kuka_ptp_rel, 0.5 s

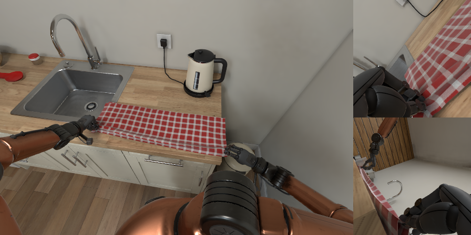R joints -35 -83 -119 112 12 60 -159, 175 -407 32, 85 15 -50, 40 41 82, 0, tips 10 40 104, 18 38 104, 2 43 106, -11 38 102. L joints 3 65 7 81 -85 -13 36, 632 1 33, 19 -19 -96, -68 68 -27, 0, tips 13 -33 105, 18 -41 105, 3 -40 106, -11 -39 103. Torso joints 215. Head -36 52. Camera 41 -46 688, 50 -36 -79, -59 -81 0

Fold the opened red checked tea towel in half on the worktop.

R: PTP_REL {A1 -1.14, A2 -0.94, A3 -1.65, A4 -2.07, A5 0.56, A6 2.35, A7 -5.02}
L: PTP_REL {A1 5.88, A2 4.72, A3 0.06, A4 3.56, A5 20.75, A6 -22.76, A7 -27.04}
SET_torso({t1 -1.0})
